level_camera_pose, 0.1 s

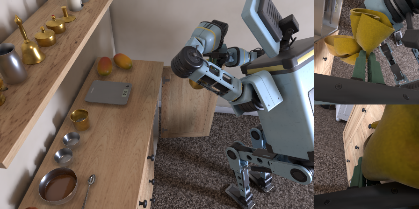R 251 881 1036, -54 35 -77, -72 -66 20, 4. L 277 762 1043, 0 100 0, 100 0 -2, 6. Camera 1687, 0 71 71, 100 0 0
R563720509446535423428434520004 L569690511500600500600500498006

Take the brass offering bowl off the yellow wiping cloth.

R563720509446535423428434520000 L569690511500600500600500498004
